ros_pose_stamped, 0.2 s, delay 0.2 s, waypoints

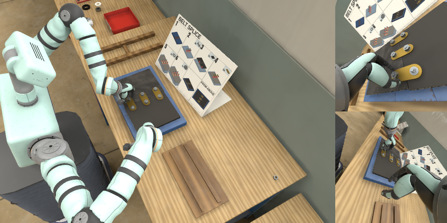R 431 -267 999, 0 0 -100, 41 91 0, 17, tips 13 19 105, 13 60 105, 5 36 62. L 450 15 909, 0 -1 -100, -90 -43 0, 19, tips 13 -18 104, 13 -61 105, 5 -36 62. Base. Camera 290 -717 1887, 25 50 -83, 90 -44 0
right_pose: {position: {x: 0.4312, y: -0.2668, z: 0.9989}, orientation: {x: -0.212, y: -0.977, z: -0.001, w: 0.001}}
right_gripper: {position: 0.0167}
right_thumb: {thumb_x: 0.0126, thumb_y: 0.0189, thumb_z: 0.1049}
right_index: {index_x: 0.0132, index_y: 0.0598, index_z: 0.1055}
right_middle: {middle_x: 0.0053, middle_y: 0.0364, middle_z: 0.0624}
left_pose: {position: {x: 0.4499, y: 0.0152, z: 0.9087}, orientation: {x: 0.847, y: -0.532, z: 0.003, w: 0.004}}
left_gripper: {position: 0.0186}
left_thumb: {thumb_x: 0.0127, thumb_y: -0.0175, thumb_z: 0.1044}
left_index: {index_x: 0.0126, index_y: -0.0610, index_z: 0.1052}
left_middle: {middle_x: 0.0055, middle_y: -0.0364, middle_z: 0.0622}
base: {forward: 0.0000, left: 0.0000, turn_left: 0.000}

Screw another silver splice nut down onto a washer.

right_pose: {position: {x: 0.4319, y: -0.2661, z: 0.9992}, orientation: {x: -0.214, y: -0.977, z: 0.001, w: 0.000}}
right_gripper: {position: 0.0169}
right_thumb: {thumb_x: 0.0126, thumb_y: 0.0190, thumb_z: 0.1049}
right_index: {index_x: 0.0132, index_y: 0.0597, index_z: 0.1055}
right_middle: {middle_x: 0.0054, middle_y: 0.0366, middle_z: 0.0620}
left_pose: {position: {x: 0.4502, y: 0.0156, z: 0.9085}, orientation: {x: 0.949, y: -0.316, z: 0.004, w: 0.002}}
left_gripper: {position: 0.0199}
left_thumb: {thumb_x: 0.0125, thumb_y: -0.0174, thumb_z: 0.1044}
left_index: {index_x: 0.0125, index_y: -0.0618, index_z: 0.1050}
left_middle: {middle_x: 0.0054, middle_y: -0.0367, middle_z: 0.0616}
base: {forward: 0.0003, left: 0.0002, turn_left: 0.000}
